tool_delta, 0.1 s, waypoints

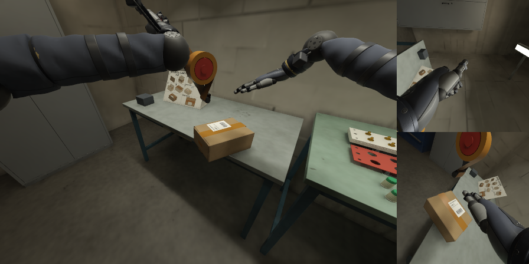R 234 202 499, -4 100 3, -75 -5 65, 29, tips 55 104 75, 27 143 97, 5 153 102, -17 145 97, -39 120 89. L -93 -77 533, 28 -60 76, 81 -28 -52, 0, tips 65 -95 80, 22 -46 74, 5 -42 71, -11 -41 70, -29 -47 74. Base. Head -3 34. Camera 1273, 0 56 83, 100 0 0

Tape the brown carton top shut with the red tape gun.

R500498528500500500501t500500500r500500500l499502497 L480492484500501499500t499500500i500500496m500499497r500499497l500500500 B500500500 E497501
